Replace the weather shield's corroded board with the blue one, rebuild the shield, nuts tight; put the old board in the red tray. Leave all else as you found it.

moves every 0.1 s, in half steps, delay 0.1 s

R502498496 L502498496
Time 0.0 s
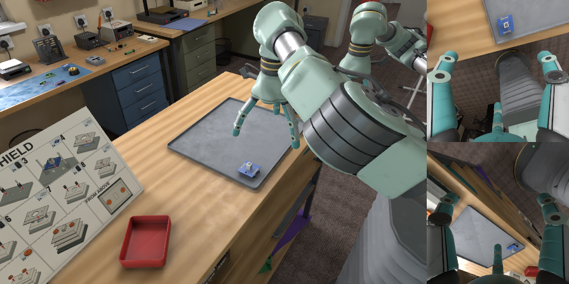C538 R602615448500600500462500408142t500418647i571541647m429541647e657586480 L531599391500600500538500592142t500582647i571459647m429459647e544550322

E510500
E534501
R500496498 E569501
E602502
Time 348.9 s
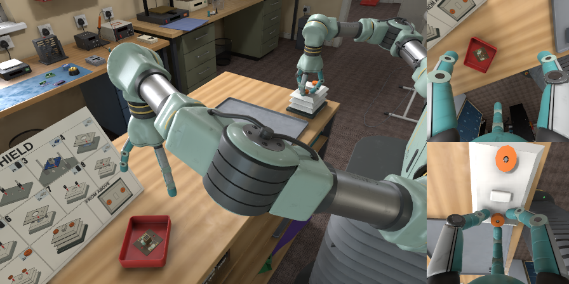C538 R587635501500600500554500416034t500475647i522512646m478512646e657584499 L466606366500600500554500584142t500582647i571459647m429459647e511557312

R503496497500360500500
R503496497500358500500
R501498498499358502500i500500501
R501498498499358502500e494478498
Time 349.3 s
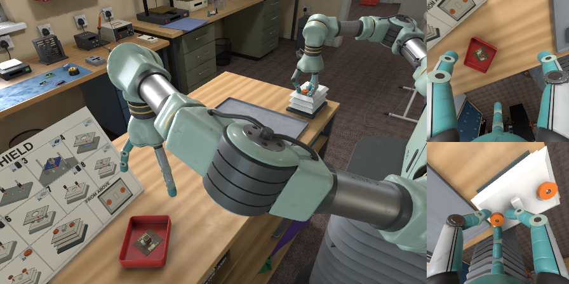C538 R587635500500600500599500487033t500475647i522512646m478512646e658581498 L466606366500600500554500584142t500582647i571459647m429459647e511557312

R501498498500360500500
R501496498502360501500
R500496497500358500500
R501496498500358500500
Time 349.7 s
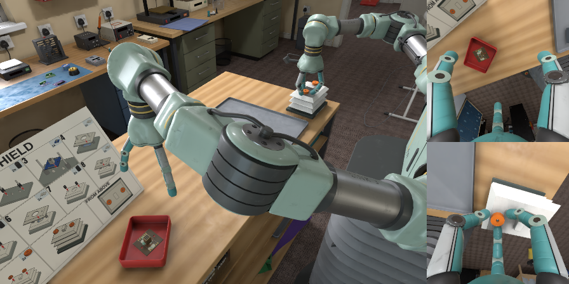C538 R587635500500600500567500574033t500475647i521513647m478512646e658577498 L466606366500600500554500584142t500582647i571459647m429459647e511557312

R501496498500358500500
R501498498500360500500
R501498498500360500500
R500498497500358500500
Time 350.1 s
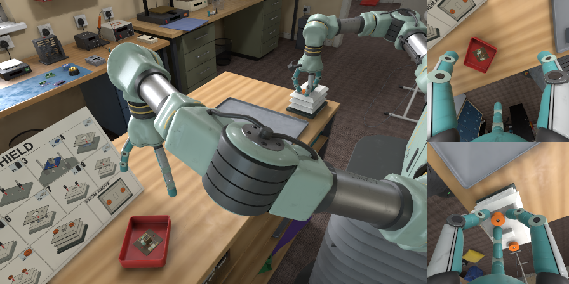C538 R587635501500600500498500600033t500475647i521513647m478511646e658576497 L466606366500600500554500584142t500582647i571459647m429459647e511557312

R501498498500366500500
R501498498500406500500m500502501
hold
hold
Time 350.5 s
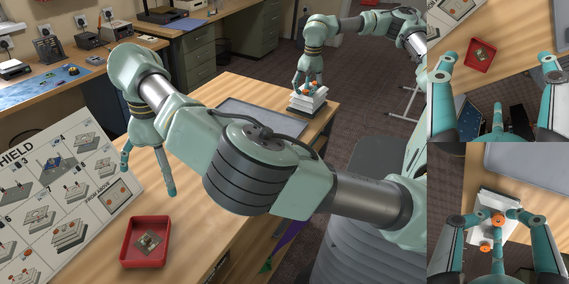C538 R587635501500600500433500574033t500475647i521513647m478512646e658574497 L466606366500600500554500584142t500582647i571459647m429459647e511557312

R503498497500498500500
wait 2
R501496498500502500500t500504500i496497500m504497500
R501496498500504500500t500505500i495497500
R501496498500506500500t500505500i495497500m505497500
